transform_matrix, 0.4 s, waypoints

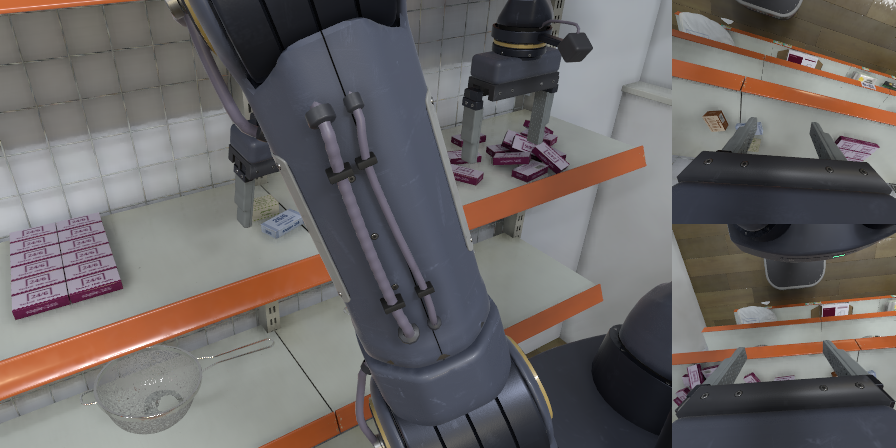R 340 -115 1130, 0 0 -100, 0 100 0, 110. L 421 190 1086, 23 6 -97, -17 99 3, 76. Camera -144 422 1422, 74 -42 -52, -50 -86 -2
right matrix: -1.000 0.000 0.001 0.340 0.000 1.000 0.005 -0.115 -0.001 0.005 -1.000 1.130; gripper: 0.110
left matrix: -0.959 -0.165 0.230 0.421 -0.154 0.986 0.064 0.190 -0.238 0.026 -0.971 1.086; gripper: 0.076

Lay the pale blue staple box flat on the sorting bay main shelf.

right matrix: -1.000 0.001 -0.001 0.325 0.001 1.000 0.000 -0.153 0.001 0.000 -1.000 1.130
left matrix: -0.837 -0.315 0.446 0.481 -0.277 0.949 0.151 0.135 -0.471 0.003 -0.882 1.058
